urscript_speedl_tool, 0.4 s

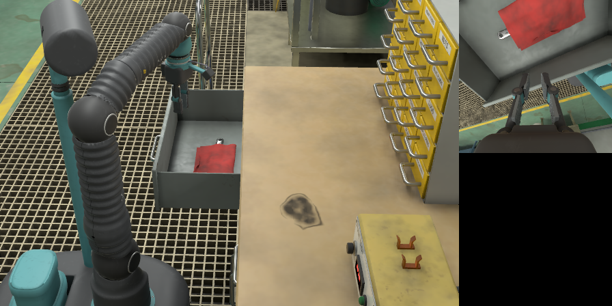R -139 874 1492, 0 100 0, -42 0 -91, 22. Camera 1044, 0 57 82, 100 0 0

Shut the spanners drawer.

speedl(in_tool([-0.030, 0.010, 0.000, -0.02, -0.01, -0.15]), a=5)
rq_move(210)
